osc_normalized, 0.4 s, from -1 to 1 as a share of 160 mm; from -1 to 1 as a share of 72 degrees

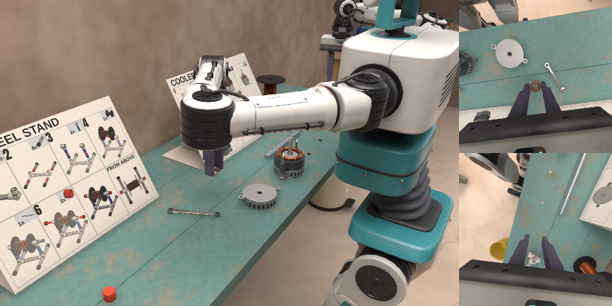R 330 -379 179, -1 0 -100, 98 21 -1, 34. L 391 258 106, 0 0 -100, -4 100 0, 31. Base. Camera -172 991 618, 51 -73 -45, -82 -58 0

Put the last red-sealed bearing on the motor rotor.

[0.000, 0.000, 0.000, 0.000, 0.000, 0.000, 0.46, -0.130, -0.629, 0.130, 0.000, 0.000, 0.000, 0.58, 0.000, 0.000, 0.000]
